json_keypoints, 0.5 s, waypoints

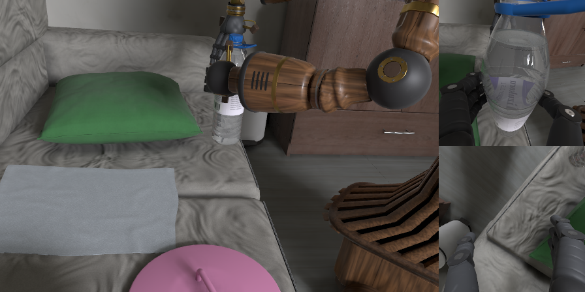R 672 17 184, 0 0 -100, 0 100 0, 126, tips 0 -75 145, 23 74 147, 0 74 147, -23 74 147. L 506 243 189, 47 -81 -34, -86 -50 0, 78, tips 0 49 145, 23 -45 147, 0 -47 147, -23 -46 147. Camera -64 1067 514, 52 -72 -46, -78 -61 9
{"right": {"points": [672.1, 17.3, 304.4, 671.8, -55.9, 184.4, 671.8, 90.2, 184.3], "thumb": [0.0, -75.3, 145.1], "index": [23.0, 73.6, 146.7], "middle": [0.0, 73.6, 146.7], "ring": [-23.0, 73.6, 146.7]}, "left": {"points": [449.0, 340.7, 230.5, 463.1, 218.4, 189.4, 548.2, 267.9, 189.2], "thumb": [0.0, 48.9, 144.8], "index": [23.0, -45.0, 146.6], "middle": [0.0, -47.2, 146.7], "ring": [-23.0, -45.9, 146.9]}}

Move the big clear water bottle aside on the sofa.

{"right": {"points": [671.1, 16.7, 305.0, 671.1, -56.4, 185.0, 671.1, 89.7, 185.0]}, "left": {"points": [448.0, 341.1, 223.6, 468.5, 222.5, 182.8, 540.9, 264.6, 182.6], "thumb": [0.0, 18.5, 139.9], "index": [23.0, -28.6, 144.6], "middle": [0.0, -29.9, 145.5], "ring": [-23.0, -28.7, 145.0]}}
